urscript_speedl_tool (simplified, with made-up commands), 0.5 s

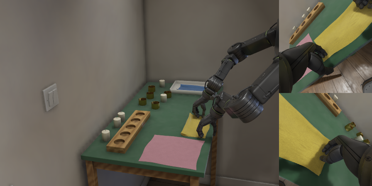R 303 735 1577, 13 99 -4, -94 13 32, 12, tips 13 27 105, 17 51 105, 3 51 105, -10 53 102, -23 54 92. L 302 732 1358, 13 99 -4, 94 -14 -31, 43, tips 13 -11 104, 17 -67 105, 4 -67 105, -11 -68 102, -23 -69 92. Base. Camera 749, -2 35 94, 100 5 0

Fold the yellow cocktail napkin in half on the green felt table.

right: speedl(in_tool([0.001, -0.001, -0.035, 0.00, 0.00, 0.00]), a=5)
right: rq_move(103)
right: set_thumb([0.000, -0.028, -0.001])
right: set_index([0.002, 0.040, -0.005])
right: set_middle([0.000, 0.040, -0.004])
right: set_ring([0.000, 0.021, 0.000])
right: set_little([0.000, 0.026, 0.000])
left: speedl(in_tool([0.000, -0.002, -0.035, 0.00, 0.00, 0.00]), a=5)
left: rq_move(116)
left: set_thumb([0.000, 0.000, 0.000])
left: set_index([0.003, 0.001, 0.000])
left: set_middle([0.000, 0.000, 0.000])
left: set_ring([0.000, 0.000, 0.000])
left: set_little([0.000, 0.000, 0.000])
set_base([0.000, 0.000, 0.000])
